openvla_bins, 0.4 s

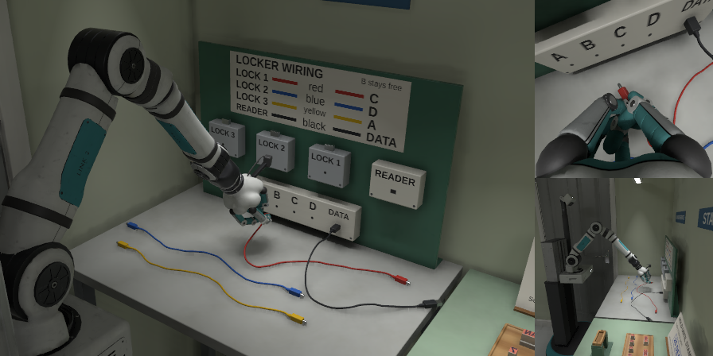R -9 91 1511, 46 51 72, -19 86 -48, 15, tips 0 19 122, -21 7 81, 11 8 142, -11 8 142, 11 13 101. Base. Camera 788, 1 -91 -41

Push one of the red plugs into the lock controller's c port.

160 129 150 119 156 136 0 128 128 128 128 128 128 128 128 128 128 128 128 128 128 128 128 128 128
